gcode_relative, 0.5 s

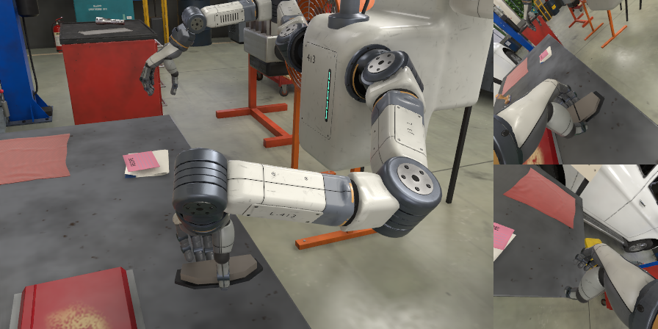R 344 -483 1002, -1 0 -100, 94 -35 -1, 50, tips 15 14 124, 21 79 125, 4 79 125, -13 80 122, -28 81 109. L 404 291 944, -7 1 -100, 18 98 -1, 42, tips 17 -14 125, 21 -72 125, 4 -71 126, -12 -71 121, -28 -66 110. Camera 554 817 1359, -31 -85 -42, -94 34 0

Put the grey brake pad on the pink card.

T1 G91 G1 X0.0 Y0.0 Z0.0 A0.0 B0.0 C0.0 S50.4
T2 G91 G1 X3.2 Y-45.3 Z2.1 A0.0 B0.1 C7.3 S27.5
